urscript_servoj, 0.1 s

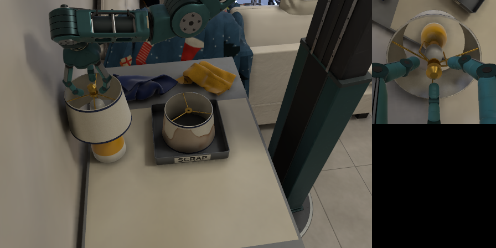R joints -1 48 52 -41 -103 -90, 613 -61 299, 0 0 -100, 13 99 0, 50, tips 0 -34 152, 29 16 152, -29 17 152. Torso joints 844. Base. Camera 544 673 921, -18 -64 -75, -96 27 0
servoj([-0.0156, 0.8452, 0.9041, -0.7110, -1.8015, -1.5784])
rq_move(168)
set_thumb([0.000, -0.034, 0.152])
set_index([0.029, 0.016, 0.152])
set_middle([-0.029, 0.017, 0.152])
set_torso([0.844])
set_base([0.000, 0.000, 0.0000])

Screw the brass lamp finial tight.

servoj([-0.0037, 0.8360, 1.0056, -0.7263, -1.8581, -1.6569])
rq_move(114)
set_thumb([0.000, -0.052, 0.152])
set_index([0.045, 0.025, 0.152])
set_middle([-0.045, 0.026, 0.152])
